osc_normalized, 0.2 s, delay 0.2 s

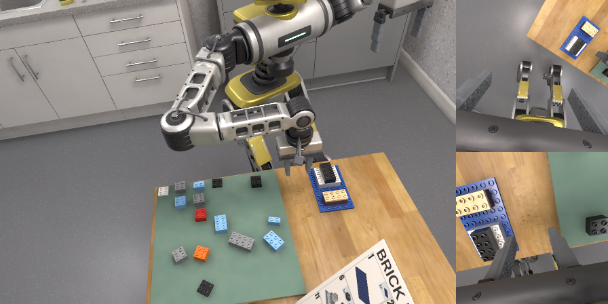R 375 -180 94, 1 0 -100, -42 -91 0, 46. L 370 105 386, 0 0 -100, -9 -100 0, 110. Base. Camera 851 -563 823, -65 25 -72, 48 87 -13

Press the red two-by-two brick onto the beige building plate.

[-0.061, -0.276, -0.008, 0.002, 0.007, -0.014, 0.16, 0.000, 0.000, 0.000, 0.000, 0.000, 0.000, -1.00, 0.000, 0.000, 0.000]
